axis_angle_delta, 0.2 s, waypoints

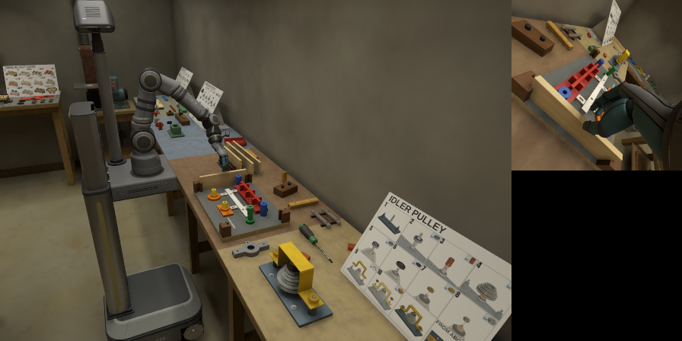R 376 -163 118, 2 -2 -100, 2 -100 3, 21, tips 13 23 104, 18 57 106, 3 56 105. Base. Camera -86 -1513 765, 38 82 -42, 91 -41 2

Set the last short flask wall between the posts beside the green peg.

position: 0.0 0.1 0.8; rotation: -0.05 0.99 -0.09 0.1; gripper: 2.2; thumb: 0.0 0.0 0.0; index: 0.0 0.1 0.0; middle: 0.0 0.0 0.0
